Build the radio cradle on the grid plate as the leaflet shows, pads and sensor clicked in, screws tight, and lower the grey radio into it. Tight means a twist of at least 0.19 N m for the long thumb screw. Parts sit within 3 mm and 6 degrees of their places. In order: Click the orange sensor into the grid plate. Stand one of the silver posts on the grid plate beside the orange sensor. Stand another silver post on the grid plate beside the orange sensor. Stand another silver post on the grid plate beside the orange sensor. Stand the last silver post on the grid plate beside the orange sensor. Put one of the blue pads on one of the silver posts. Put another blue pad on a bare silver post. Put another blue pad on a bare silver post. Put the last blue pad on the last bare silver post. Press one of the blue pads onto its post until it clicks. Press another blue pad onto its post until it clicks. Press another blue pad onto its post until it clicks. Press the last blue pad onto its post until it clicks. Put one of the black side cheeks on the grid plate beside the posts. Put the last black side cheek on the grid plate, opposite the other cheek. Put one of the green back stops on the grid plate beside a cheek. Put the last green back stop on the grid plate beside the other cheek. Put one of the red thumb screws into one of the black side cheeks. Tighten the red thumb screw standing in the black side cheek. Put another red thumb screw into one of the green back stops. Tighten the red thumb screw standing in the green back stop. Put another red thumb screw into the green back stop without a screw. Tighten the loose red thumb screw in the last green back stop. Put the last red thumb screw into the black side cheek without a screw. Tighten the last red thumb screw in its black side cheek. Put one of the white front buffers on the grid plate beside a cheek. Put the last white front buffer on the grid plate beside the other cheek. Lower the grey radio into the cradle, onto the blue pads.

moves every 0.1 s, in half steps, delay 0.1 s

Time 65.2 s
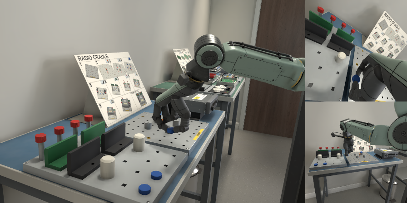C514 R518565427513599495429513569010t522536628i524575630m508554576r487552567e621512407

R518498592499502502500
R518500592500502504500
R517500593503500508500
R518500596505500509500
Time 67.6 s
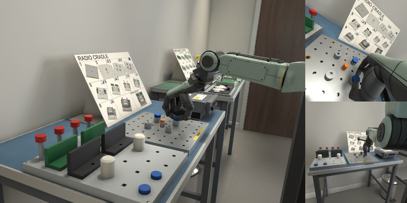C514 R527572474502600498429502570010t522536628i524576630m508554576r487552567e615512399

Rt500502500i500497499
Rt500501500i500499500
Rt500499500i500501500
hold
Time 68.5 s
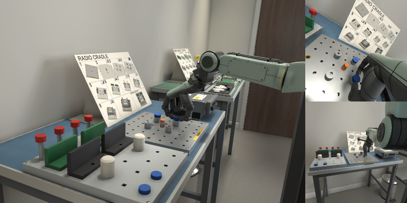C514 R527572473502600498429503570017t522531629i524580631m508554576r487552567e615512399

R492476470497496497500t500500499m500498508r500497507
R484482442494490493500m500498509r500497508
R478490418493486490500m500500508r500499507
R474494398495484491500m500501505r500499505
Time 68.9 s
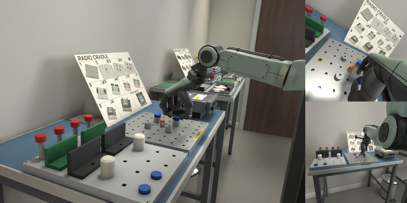C514 R525568464506600496425507566018t522530628i523582631m508551585r487549575e616512400

R473496391495482491500m500501503r500500503
R473498391497482492500m500501502r500500502
R474500392496482494500
R474500392497482497500m500500501
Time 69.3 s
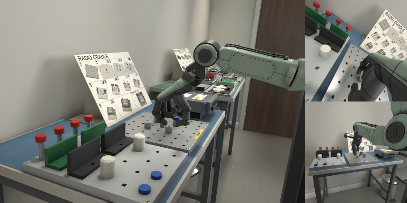C514 R519567440513599496418513556018t522530628i523582631m508553589r487549579e620512402

R474500394498482499500
R474500392499482502500
R477502391500482504500
R476502388501480507500
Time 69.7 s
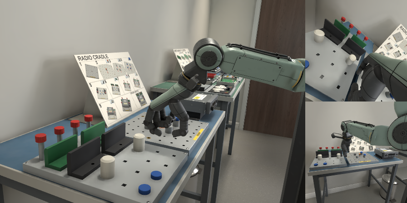C514 R514567417514599499411513544018t522530628i523583631m508553590r487549580e621512407

R475502385500480511500
R474502383497480512500
R477504395496482514500
R481508417497486512500
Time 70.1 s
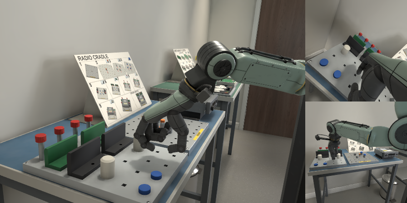C514 R508568389505600502405504529018t522530628i523583631m508553590r487549580e617513412

R488514444496490509500
R493520468495494506500
R498516486
hold
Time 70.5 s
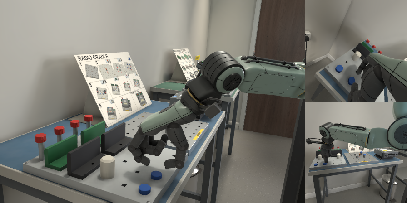C514 R506571381500600501403500525018t522530628i523583631m508553590r487549580e615513412

hold
hold
R498514499
R498528499
R500530500
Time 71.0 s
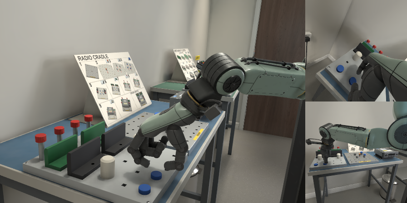C514 R506572381500600500403500525018t522530628i523583631m508553590r487549580e615513412

R500524500t500501501i500498500
R500512500t500505501i501495500
R500504500
Ri500495500
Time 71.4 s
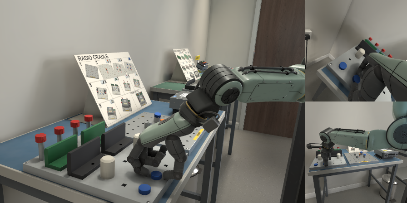C514 R506577381500600500403500525015t522532629i523580630m508553590r487549580e615513412

Ri500495500
Rt500497499i499500500
Rt500500498i500499499m500500498r500500499
Rt500503498i500498499m500499496r500500496
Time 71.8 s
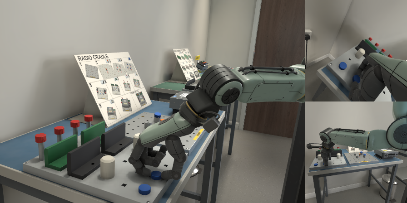C514 R506577381500600500403500525012t522534629i523576630m508552590r487549580e615513412

Rt500503499
Rt501503499i501496499m500500496r500500496
Ri501495499m500500496r500500497
Rt500503500m500500496r500500497
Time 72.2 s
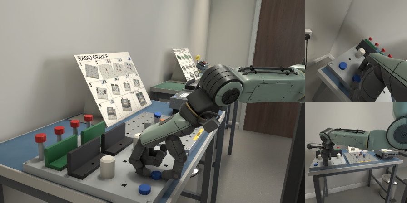C514 R506578381500600500403500525010t522535628i524576630m508552585r487549575e615513412

Rm500500496r500501497
R500498500m500500496r500501497
R500490500t500503499m500500496r500501497
R501480503
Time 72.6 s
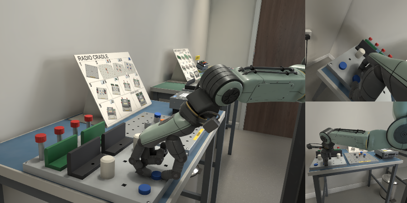C514 R506577381500600500403500525009t522535629i524575630m508552580r487550571e615513412

R499468513m500501498r500501498
R498460528500502500500
R496458557500504500500m500502499r500501498
R494462585501506498500
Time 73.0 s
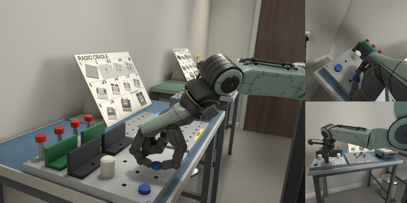C514 R506570385500600500403500525010t522535629i524575630m508553576r487551568e617512412

R493470602499506497500
R492480609501506498500
R492486610503508499500
R492490609502508501500
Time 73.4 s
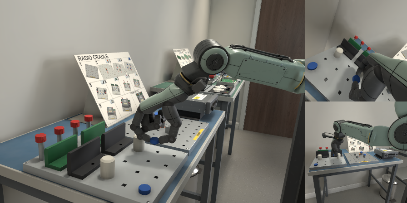C514 R504564408501600499405502530010t522535629i524575630m508554576r487551567e619512408

R492494609500506500500
R493498613501506498500
R491500617503508499500
R490502619503508499500
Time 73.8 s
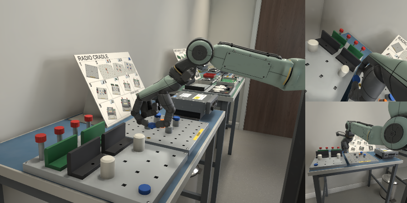C514 R503563429502600498406502534010t522535629i524575630m508554576r487551567e615513406

R491506621503508499500
R492510609503508499500
R495512588501506498500
R497520560503504499500
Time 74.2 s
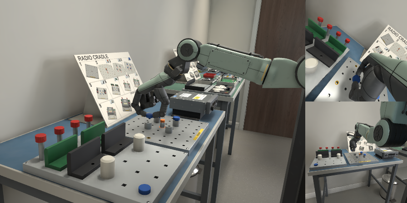C514 R501564455502600498408503539010t522535629i524575630m508554576r487551567e605513408

R496528533
R499522513502502501500
hold
hold
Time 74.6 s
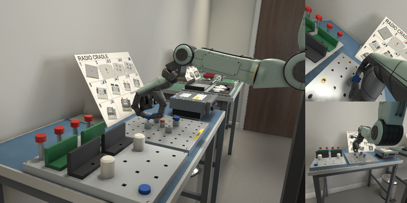C514 R500569464502600498409503541010t522535629i524575630m508554576r487551567e601513411

hold
R498506499
R496510498
R498512499
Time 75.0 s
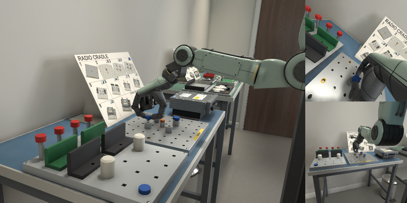C514 R500569464502600499409502541010t522535629i524575630m508554576r487551567e601513411

R501512498
R501510498
R500506500
R500504500
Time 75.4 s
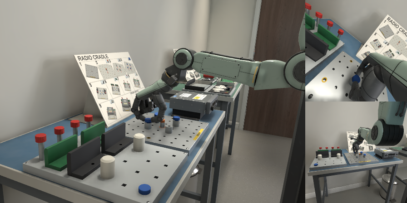C514 R500572464502600499409502541010t522535629i524575630m508554576r487551567e601513411

hold
hold
R500502500i500497499
Rt500501500i500499500
Rt500499500i500501500
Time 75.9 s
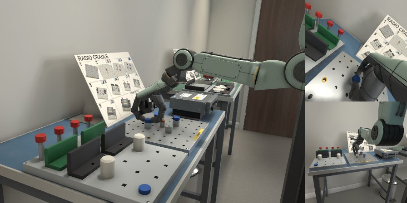C514 R500572464502600499409502541010t522535629i524575630m508554576r487551567e601513411

hold
Rt500499500i500501500
Rt500499500i500501500
Rt500498500
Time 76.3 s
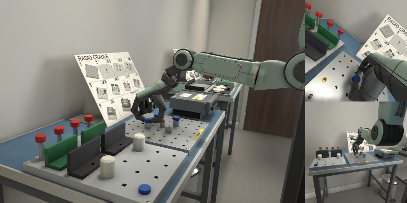C514 R500572464502600499409502541013t522534629i524577630m508554576r487551567e601513411

R500488496t500496500i500503500
R499470487t500495500i499505500m500499505r500498504
R498464460500494500500t500498500m500500507r500497507
R500470428500488500500m500500507r500498509
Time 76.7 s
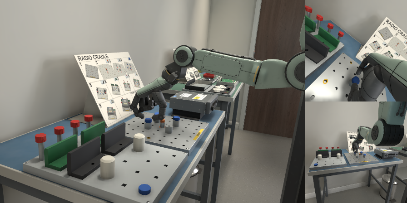C514 R500568461502600499409502541019t522529629i523581630m508553579r487550570e602513410

R500480399500484500500m500500507r500499507
R498486378500480500500m500499506r500500505
R499490368500480500500
R499494366499480502500m500499502
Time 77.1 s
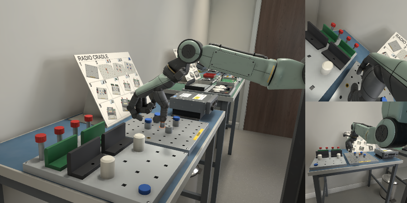C514 R499563438502600500404502528019t522530629i523582630m508553588r487548579e609513407

R499498368497478501500r500500501
R499500368497478501500m500500501
R498502369497480501500
R499504372497480501500
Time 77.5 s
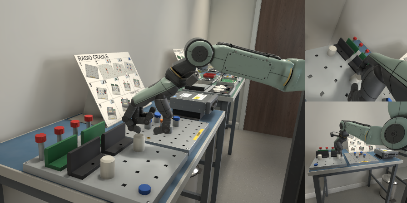C514 R499563409501600501401501513019t522530629i523582630m508552589r487548580e615513407

R499506372497478501500
R500510370496478500500
R498514378496480500500
R497518400497484501500
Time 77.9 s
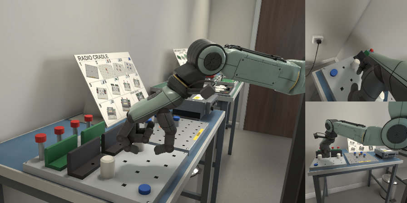C514 R500564381500600501400501498019t522530629i523582630m508552590r487548580e612513410

R498524427497488501500
R498532455
R499530478498496499500
hold
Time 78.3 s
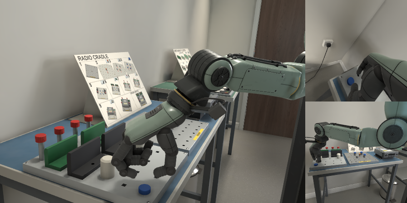C514 R499570367500600501400500491019t522530629i523582630m508552590r487548580e608513409

hold
R500500500497500501500
hold
hold
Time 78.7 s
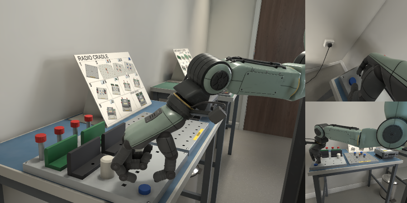C514 R499571366500600500401500490019t522530629i523582630m508552590r487548580e607513409

R500514500
R500528500
R500530500
R500522500t500502500i500498500
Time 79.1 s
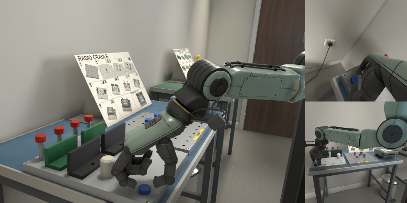C514 R499575366500600500401500490019t522530629i523582630m508552590r487548580e607513409

R500512500t500505500i501495500
R500504500500502500500
Ri501495500
Rt500502500i500495500
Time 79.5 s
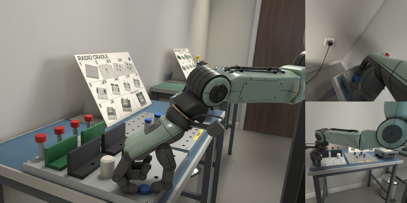C514 R499577366500600500400500491012t522534629i524578630m508552590r487548580e607513409

Rt500499500i499500500
Rt500499499i500499499m500500499r500500499
Rt500502498i500497498m500499496r500500496
R500500500500498500500
R500500500t500504499i500496499m500500496r500500496
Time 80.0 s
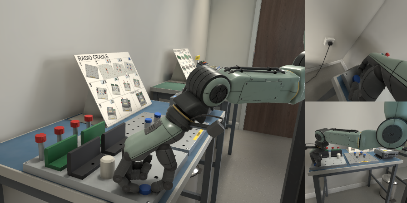C514 R499578366500600500400500490010t522534628i524575630m508552587r487548577e607513409

Rm500500496r500500497
Rm500500496r500500497
Rt501503499i501496499m500500496r500500497
R500498500m500500496r500501497
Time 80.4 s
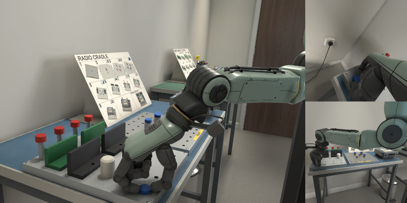C514 R499578366500600500401500490009t522535628i524575630m508552582r487548573e607513409

R500492500
R501482503t500503499m500501497r500501497
R502472510
R504466524501502498500
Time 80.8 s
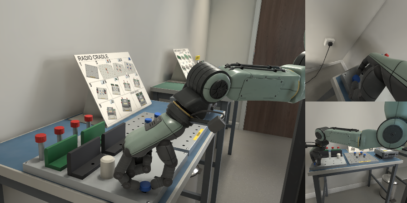C514 R499575367500600500401500490009t523535628i524575630m508553578r487549569e608513409

R510468551502502495500m500501498r500502499
R514470576501502494500
R520476597501502494500
R523482609501504492500
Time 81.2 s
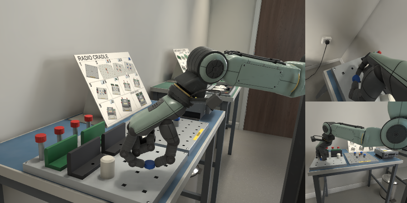C514 R502568380503600500400503491010t523535629i524575630m508554575r487551568e612513410

R523488609501504494500
R521492604501502494500
R520494601502502496500
R520496601501504498500
